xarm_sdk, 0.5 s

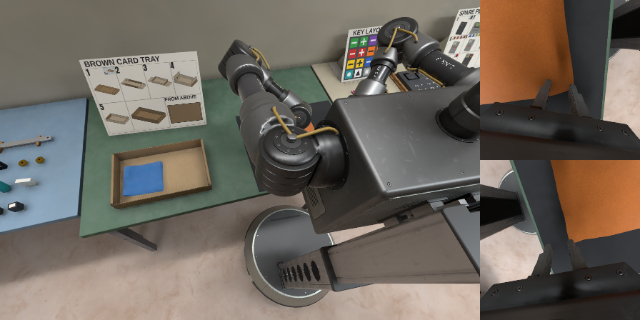R 251 -93 832, -1 0 -100, 100 8 -1, 30. L 273 128 796, 0 0 -100, -95 30 0, 34. Base. Camera -106 390 1606, 47 -12 -88, -17 -98 4
right.set_servo_cartesian([251.4, -92.7, 832.0, -179.6, -0.2, 94.8])
right.set_gripper_position(235)
left.set_servo_cartesian([273.2, 128.0, 796.5, 179.9, -0.1, -107.3])
left.set_gripper_position(263)
base.move(0.0, 0.0, 0.0)

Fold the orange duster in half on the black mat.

right.set_servo_cartesian([251.6, -92.6, 832.0, -179.6, -0.2, 94.8])
left.set_servo_cartesian([266.8, 126.7, 818.5, 180.0, -0.2, -93.9])
left.set_gripper_position(274)
base.move(-0.1, 0.0, 0.0)
